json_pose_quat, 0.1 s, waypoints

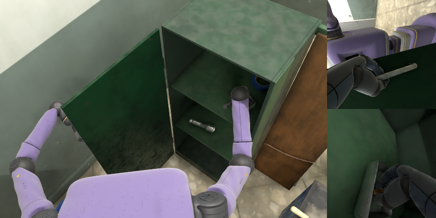R 631 -527 873, -10 -41 -91, 99 -4 -9, 10, tips 16 26 105, 26 52 105, 7 52 105. L 519 177 914, 3 -83 -56, 100 3 0, 0, tips 17 -38 103, 26 -41 104, 7 -41 104. Camera -119 -165 2031, 55 2 -84, -9 -99 -8
{"right": {"position": [0.631, -0.527, 0.873], "rotation": [0.114, 0.697, 0.683, -0.184], "gripper": 0.010, "thumb": [0.016, 0.026, 0.105], "index": [0.026, 0.052, 0.105], "middle": [0.007, 0.052, 0.105]}, "left": {"position": [0.519, 0.177, 0.914], "rotation": [0.337, 0.616, 0.634, -0.324], "gripper": 0.000, "thumb": [0.017, -0.038, 0.103], "index": [0.026, -0.041, 0.104], "middle": [0.007, -0.041, 0.104]}}

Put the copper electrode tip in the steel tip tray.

{"right": {"position": [0.631, -0.527, 0.871], "rotation": [0.112, 0.694, 0.687, -0.183], "gripper": 0.026, "thumb": [0.017, 0.020, 0.105], "index": [0.026, 0.064, 0.107], "middle": [0.007, 0.059, 0.106]}, "left": {"position": [0.517, 0.182, 0.914], "rotation": [0.337, 0.616, 0.635, -0.322], "thumb": [0.021, -0.066, 0.086], "index": [0.026, -0.021, 0.089], "middle": [0.007, -0.033, 0.099]}}
